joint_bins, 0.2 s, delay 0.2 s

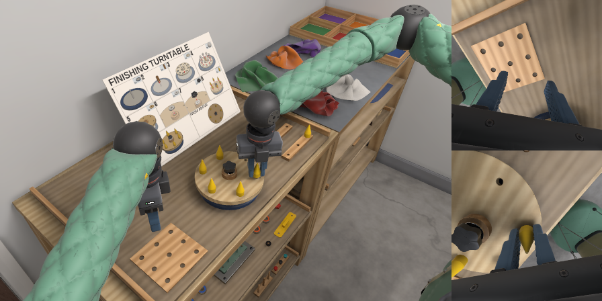R joints 98 21 -101 111 93 -80 119, 639 93 85, 0 0 -100, -50 -86 0, 20. L joints 79 71 -73 120 -91 97 -63, 643 402 133, 0 1 -100, 93 -36 -1, 55. Torso joints 630. Camera 162 564 761, 59 -45 -67, -61 -80 0

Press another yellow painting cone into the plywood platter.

127 128 128 128 127 128 128 0 128 128 128 128 128 128 128 128 128
